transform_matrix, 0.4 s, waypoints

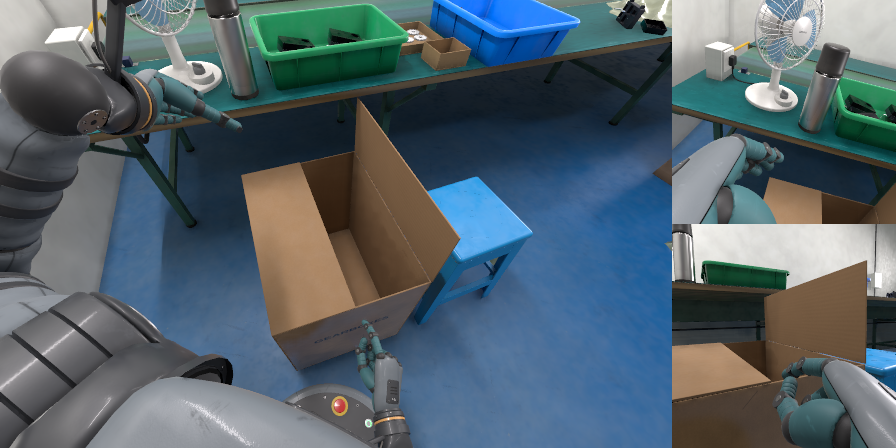R 266 53 487, 37 72 -59, 87 -4 49, 0, tips 33 78 94, 29 110 121, 5 40 64, -10 38 59, -22 37 55. L 386 389 921, 70 -23 -68, -30 -95 1, 96, tips 15 12 123, 21 -106 124, 4 -106 125, -13 -107 122, -28 -104 102. Camera 117 35 1162, 53 27 -80, 45 -89 0
right matrix: -0.332 0.868 0.368 0.266 0.695 -0.038 0.718 0.053 0.637 0.494 -0.591 0.487; gripper: 0.000; thumb: 0.033 0.078 0.094; index: 0.029 0.110 0.121; middle: 0.005 0.040 0.064; ring: -0.010 0.038 0.059; little: -0.022 0.037 0.055
left matrix: 0.652 -0.302 0.696 0.386 -0.196 -0.953 -0.230 0.389 0.733 0.014 -0.681 0.921; gripper: 0.096; thumb: 0.015 0.012 0.123; index: 0.021 -0.106 0.124; middle: 0.004 -0.106 0.125; ring: -0.013 -0.107 0.122; little: -0.028 -0.104 0.102

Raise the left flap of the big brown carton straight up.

right matrix: -0.347 0.861 0.372 0.239 0.680 -0.042 0.732 0.075 0.646 0.507 -0.570 0.463; index: 0.029 0.109 0.121; middle: 0.005 0.041 0.063
left matrix: 0.651 -0.302 0.696 0.386 -0.197 -0.953 -0.229 0.389 0.733 0.013 -0.680 0.921
